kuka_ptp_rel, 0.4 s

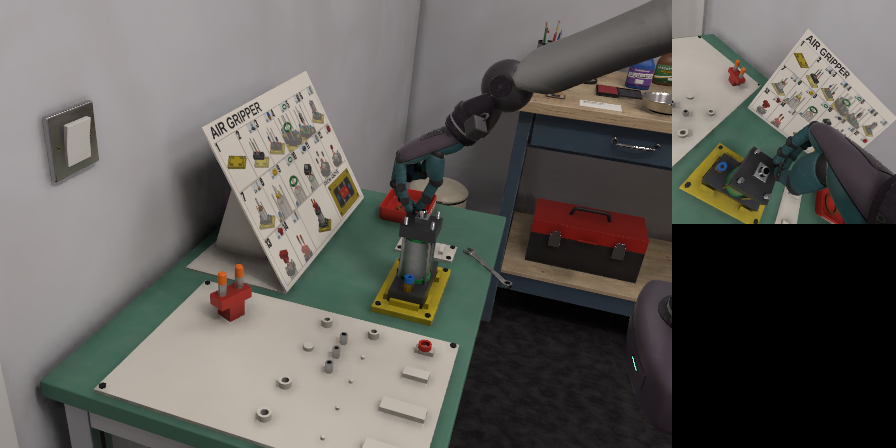R joints 48 10 39 113 4 23 -16, 512 -62 149, -1 0 -100, 100 2 -1, 1, tips 15 38 124, 24 53 126, 6 54 125, -10 41 58, -21 40 52. Torso joints 634. Base. Camera 344 881 588, 27 -85 -46, -94 -33 6

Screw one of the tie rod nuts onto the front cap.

PTP_REL {A1 -18.50, A2 -1.21, A3 -13.57, A4 0.30, A5 -28.24, A6 4.25, A7 45.73}
SET_index({index_x -0.3, index_y -0.9, index_z -0.1})
SET_ring({ring_x 0.4, ring_y 1.0, ring_z -1.2})
SET_little({little_x -0.3, little_y 1.0, little_z -0.3})
